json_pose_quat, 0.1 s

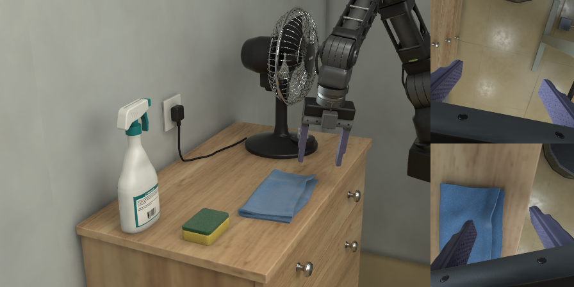R 452 -380 80, -9 -16 -98, -40 91 -11, 77. L 534 -7 141, 0 0 -100, 0 100 0, 110. Camera 1678 7 584, -83 -45 -34, -47 88 -3
{"right": {"position": [0.452, -0.380, 0.080], "rotation": [0.062, 0.199, -0.976, 0.071], "gripper": 0.077}, "left": {"position": [0.534, -0.007, 0.141], "rotation": [0.001, 0.000, -1.000, -0.001], "gripper": 0.110}}

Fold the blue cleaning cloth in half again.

{"right": {"position": [0.457, -0.382, 0.083], "rotation": [0.067, 0.221, -0.970, 0.075], "gripper": 0.079}, "left": {"position": [0.534, -0.006, 0.141], "rotation": [0.001, 0.000, -1.000, 0.000]}}
